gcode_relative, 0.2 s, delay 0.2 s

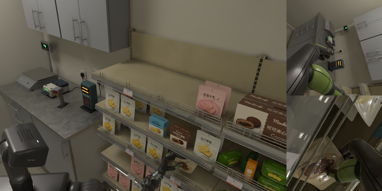R 371 -663 1054, -10 -96 25, 90 2 44, 1, tips 22 39 124, 21 54 124, 4 54 125, -12 94 122, -28 95 107. L 297 304 1439, 72 -68 12, -68 -67 28, 96, tips 15 12 123, 21 -106 124, 4 -106 125, -13 -107 122, -28 -104 102. Camera -563 -371 1991, 88 -7 -48, -8 -100 1

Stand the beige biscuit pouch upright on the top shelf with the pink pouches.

T1 G91 G1 X-21.0 Y21.1 Z13.0 A-0.8 B0.2 C0.3 S0.3
